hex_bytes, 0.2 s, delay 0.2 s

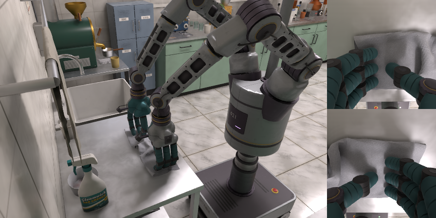R -133 805 1079, 0 100 -1, -43 1 90, 14, tips 0 -23 232, 37 19 234, 0 20 234, -37 19 234. L -14 805 845, -1 100 1, -42 -1 91, 15, tips 0 24 232, 37 -20 235, 0 -19 235, -37 -19 235. Camera 1695, 0 52 86, 100 0 0

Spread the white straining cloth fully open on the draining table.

801858800800800800EB980080080080080080080080080080080680E803774800800800800EB98008008008008008008008008008007F4806
